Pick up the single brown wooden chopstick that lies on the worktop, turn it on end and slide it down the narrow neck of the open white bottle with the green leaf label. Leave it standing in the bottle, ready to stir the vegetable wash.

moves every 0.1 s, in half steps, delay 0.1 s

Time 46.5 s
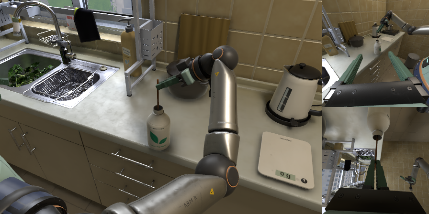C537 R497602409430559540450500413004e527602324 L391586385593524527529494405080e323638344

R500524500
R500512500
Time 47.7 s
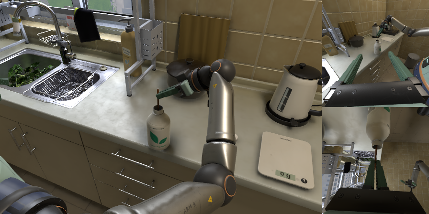C537 R496610409430559540450499413004e526607323 L391586385593524527529494405080e323638344

R500500500
hold
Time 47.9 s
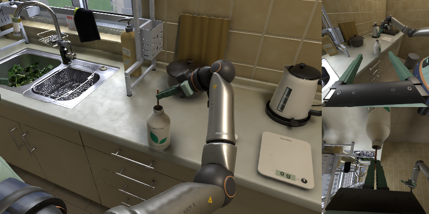C537 R496610409430559540450500413004e526607323 L391586385593524527529494405080e323638344

hold
hold
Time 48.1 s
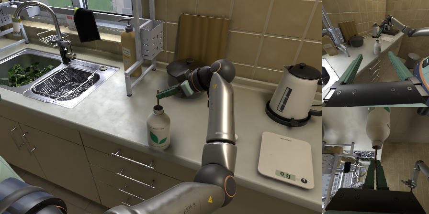C537 R496610409430559540450500413004e526607323 L391586385593524527529494405080e323638344

hold
hold
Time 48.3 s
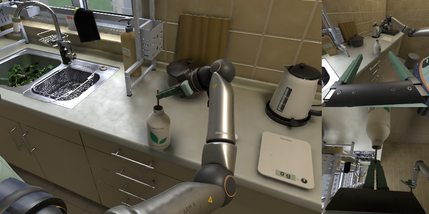C537 R496610409430559540450500413004e526607323 L391586385593524527529494405080e323638344

R500500500500500500516
hold
